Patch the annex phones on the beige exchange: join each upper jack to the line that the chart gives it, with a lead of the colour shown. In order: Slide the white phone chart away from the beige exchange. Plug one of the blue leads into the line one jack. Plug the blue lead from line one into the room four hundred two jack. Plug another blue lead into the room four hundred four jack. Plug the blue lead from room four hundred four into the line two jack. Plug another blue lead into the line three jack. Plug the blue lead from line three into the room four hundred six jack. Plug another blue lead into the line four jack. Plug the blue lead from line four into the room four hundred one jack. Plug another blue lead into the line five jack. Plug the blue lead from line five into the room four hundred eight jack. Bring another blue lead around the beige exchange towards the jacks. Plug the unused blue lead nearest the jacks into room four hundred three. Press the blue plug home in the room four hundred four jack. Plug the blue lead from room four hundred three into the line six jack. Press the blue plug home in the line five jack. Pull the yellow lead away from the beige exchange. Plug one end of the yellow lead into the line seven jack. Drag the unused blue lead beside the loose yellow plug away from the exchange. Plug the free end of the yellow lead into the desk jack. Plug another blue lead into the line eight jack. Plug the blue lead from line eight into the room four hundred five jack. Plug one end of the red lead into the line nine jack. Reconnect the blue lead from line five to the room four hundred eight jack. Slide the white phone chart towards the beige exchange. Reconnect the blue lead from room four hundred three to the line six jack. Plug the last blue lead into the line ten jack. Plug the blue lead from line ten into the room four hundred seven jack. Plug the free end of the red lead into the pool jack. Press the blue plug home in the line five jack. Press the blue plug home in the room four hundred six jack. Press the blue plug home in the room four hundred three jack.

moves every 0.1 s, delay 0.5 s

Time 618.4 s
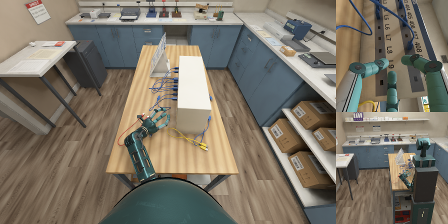C551 R497651368572494569536418455027t500484653i525514653m483510653e492651262 E500550

R500479500e500478500
R500478500e500478500
R500477500e500478500
R500479500e500478500
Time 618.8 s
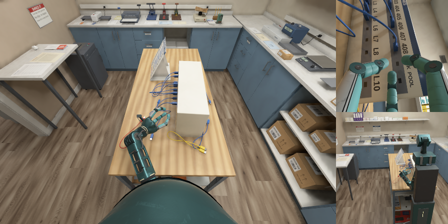C551 R497650368572494569536418455027t500484653i525514653m483510653e492651262 E500550

R500479500e500478500
R500480500e500478499
R500484500e500478499
R500492499
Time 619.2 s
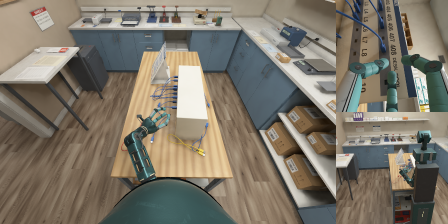C551 R497650368572494569536418455027t500484653i525514653m483510653e492651262 E500550

hold
R500500500
hold
hold
